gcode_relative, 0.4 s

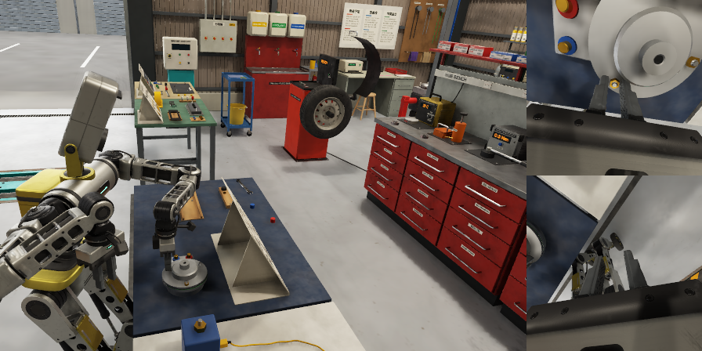R 263 -333 231, 0 0 -100, -35 -94 0, 29. L 335 -51 69, 0 0 -100, 32 -95 0, 18. Base. Camera 657 -1073 886, -2 91 -41, 100 5 6

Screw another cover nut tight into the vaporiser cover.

T2 G91 G1 X0.1 Y0.3 Z0.0 A0.0 B0.0 C0.3 S9.4
